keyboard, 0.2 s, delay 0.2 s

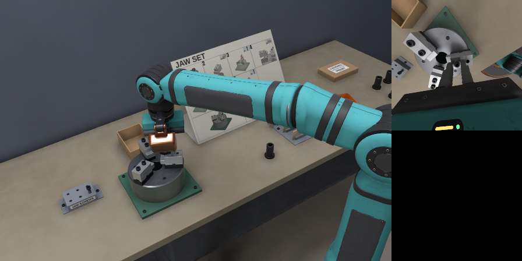R -133 711 820, 0 100 0, 100 0 4, 19. Camera 858, -5 62 78, 100 7 0

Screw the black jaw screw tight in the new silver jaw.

> x19
